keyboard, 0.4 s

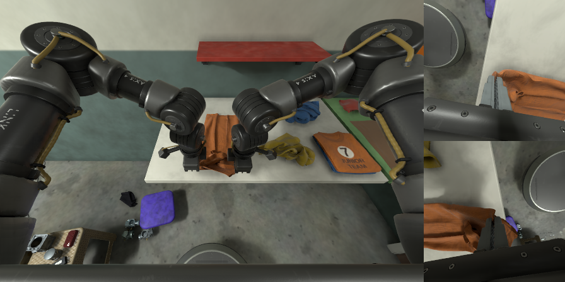R 95 491 304, 0 99 15, 1 15 -99, 3. L -63 492 311, 0 99 16, 0 -16 99, 3. Base. Head 0 49. Camera 1392, 0 75 66, 100 0 0

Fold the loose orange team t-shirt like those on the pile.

R> a1 r56 s17 k1 x3 L> a1 r55 s20 k1 x3
